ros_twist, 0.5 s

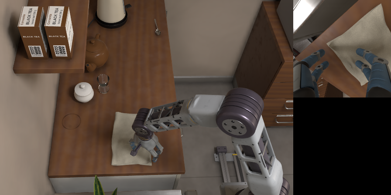R 698 -253 926, -6 -8 -100, 81 -58 0, 79, tips 18 -51 147, 18 44 147, -18 45 147, -18 -45 147. Camera 781 403 2211, -6 -58 -81, -100 5 4

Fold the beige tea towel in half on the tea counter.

twist: {linear: {x: -0.001, y: 0.007, z: -0.002}, angular: {x: 0.02, y: -0.03, z: -0.08}}
gripper: {position: 0.043}
thumb: {thumb_x: 0.000, thumb_y: 0.028, thumb_z: 0.000}
index: {index_x: 0.000, index_y: -0.034, index_z: 0.000}
middle: {middle_x: 0.000, middle_y: -0.034, middle_z: 0.000}
ring: {ring_x: 0.000, ring_y: 0.034, ring_z: 0.000}
